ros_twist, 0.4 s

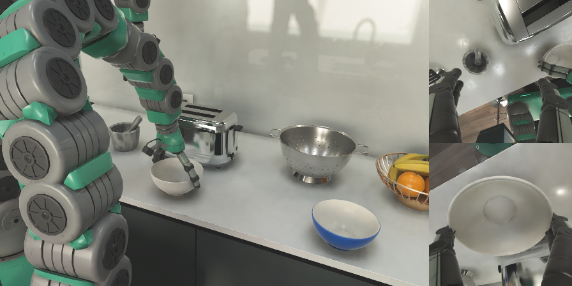R 446 29 61, 21 2 -98, 0 100 2, 126, tips 0 -81 141, 12 81 142, -12 81 142. L 504 281 267, 0 0 -100, -21 -98 0, 126, tips 0 75 145, 12 -74 147, -12 -74 147. Camera -102 -630 545, 66 62 -41, 69 -72 3

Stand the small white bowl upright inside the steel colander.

right_twist: {linear: {x: 0.000, y: 0.000, z: 0.000}, angular: {x: 0.00, y: 0.00, z: 0.00}}
right_gripper: {position: 0.126}
right_thumb: {thumb_x: 0.000, thumb_y: 0.000, thumb_z: 0.000}
right_index: {index_x: 0.000, index_y: 0.000, index_z: 0.000}
right_middle: {middle_x: 0.000, middle_y: 0.000, middle_z: 0.000}
left_twist: {linear: {x: 0.000, y: 0.000, z: 0.000}, angular: {x: 0.00, y: 0.00, z: 0.00}}
left_gripper: {position: 0.126}
left_thumb: {thumb_x: 0.000, thumb_y: 0.000, thumb_z: 0.000}
left_index: {index_x: 0.000, index_y: 0.000, index_z: 0.000}
left_middle: {middle_x: 0.000, middle_y: 0.000, middle_z: 0.000}
